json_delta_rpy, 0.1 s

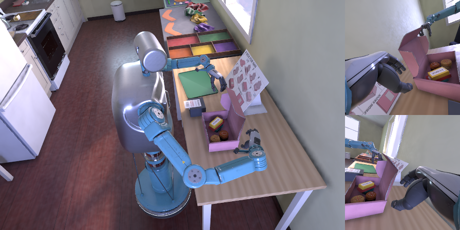R 507 -253 218, -12 60 -79, 61 67 42, 57, tips 15 11 124, 21 82 126, 4 83 125. L 483 207 190, -2 -50 -86, -66 65 -37, 42, tips 15 -17 125, 21 -75 126, 4 -74 126. Base. Camera 133 -968 1166, 2 72 -70, 99 -11 -9

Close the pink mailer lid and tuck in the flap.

{"left": {"position": {"x": 17.8, "y": -13.4, "z": 6.8}, "rotation": {"roll": -2.1, "pitch": 0.4, "yaw": -0.2}, "grip": 0.36, "thumb": {"thumb_x": 0.1, "thumb_y": -1.6, "thumb_z": 0.0}}}
